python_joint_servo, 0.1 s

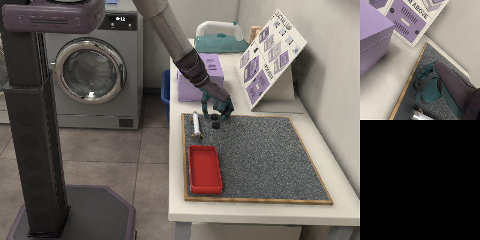R joints 50 85 39 101 19 -31 -73, 537 -82 25, 0 0 -100, 100 0 0, 40, tips 15 19 124, 24 74 125, 6 74 125, -10 41 60, -22 40 54. Torso joints 878. Base. Camera 369 -1260 685, 4 86 -50, 100 -1 5
arm.servo_j([0.881, 1.485, 0.686, 1.764, 0.327, -0.542, -1.278])
arm.gripper.move(0.040)
arm.move_thumb(0.015, 0.019, 0.124)
arm.move_index(0.024, 0.074, 0.125)
arm.move_middle(0.006, 0.074, 0.125)
arm.move_ring(-0.010, 0.041, 0.060)
arm.move_little(-0.022, 0.040, 0.054)
torso.move(0.878)
base.move(0.000, 0.000, 0.000)

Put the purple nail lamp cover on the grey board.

arm.servo_j([0.880, 1.468, 0.688, 1.776, 0.337, -0.541, -1.277])
arm.gripper.move(0.038)
arm.move_thumb(0.015, 0.020, 0.124)
arm.move_index(0.023, 0.073, 0.125)
arm.move_middle(0.006, 0.073, 0.125)
arm.move_ring(-0.010, 0.041, 0.064)
arm.move_little(-0.021, 0.040, 0.058)
